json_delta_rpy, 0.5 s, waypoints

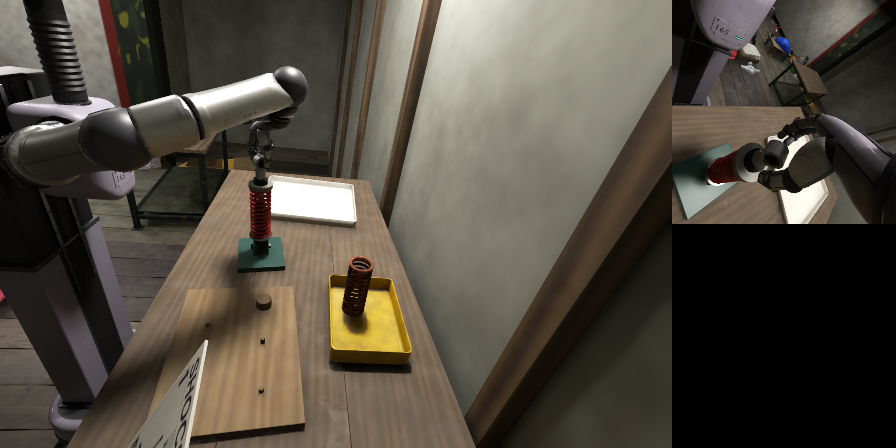R 463 -42 279, 0 0 -100, -54 84 1, 48, tips 13 9 104, 20 70 105, 5 69 105, -8 33 55. Base. Camera 572 -757 539, 10 86 -50, 99 -5 12

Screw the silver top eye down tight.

{"arm": {"position": {"x": 0.2, "y": -0.8, "z": -0.7}, "rotation": {"roll": 0.0, "pitch": -0.1, "yaw": -4.3}, "grip": 0.19, "thumb": {"thumb_x": 0.0, "thumb_y": 17.0, "thumb_z": 0.1}, "index": {"index_x": 0.1, "index_y": -18.4, "index_z": 0.1}, "middle": {"middle_x": 0.0, "middle_y": -16.9, "middle_z": 0.2}, "ring": {"ring_x": 0.0, "ring_y": 0.4, "ring_z": -0.6}}, "base": {"forward": 0.0, "left": 0.1, "turn_left": 0.0}}
